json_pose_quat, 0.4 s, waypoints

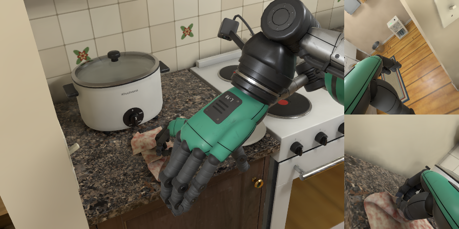R 391 -480 57, 42 -32 -85, 68 -50 53, 0, tips 17 48 120, 21 61 126, 4 55 124, -12 52 122, -28 54 109. L 489 -86 332, 0 0 -100, -100 0 0, 96, tips 15 12 123, 21 -106 124, 4 -106 125, -13 -107 122, -28 -104 102. Camera 669 220 669, -34 -77 -54, -90 44 -6
{"right": {"position": [0.391, -0.480, 0.057], "rotation": [0.250, 0.857, 0.434, 0.120], "gripper": 0.000, "thumb": [0.017, 0.048, 0.120], "index": [0.021, 0.061, 0.126], "middle": [0.004, 0.055, 0.124], "ring": [-0.012, 0.052, 0.122], "little": [-0.028, 0.054, 0.109]}, "left": {"position": [0.489, -0.086, 0.332], "rotation": [0.000, 0.707, -0.707, -0.001], "gripper": 0.096, "thumb": [0.015, 0.012, 0.123], "index": [0.021, -0.106, 0.124], "middle": [0.004, -0.106, 0.125], "ring": [-0.013, -0.107, 0.122], "little": [-0.028, -0.104, 0.102]}}

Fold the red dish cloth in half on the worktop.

{"right": {"position": [0.404, -0.473, 0.079], "rotation": [0.249, 0.854, 0.440, 0.122], "thumb": [0.018, 0.061, 0.114], "index": [0.020, 0.045, 0.120], "middle": [0.005, 0.051, 0.122], "ring": [-0.012, 0.053, 0.122]}}
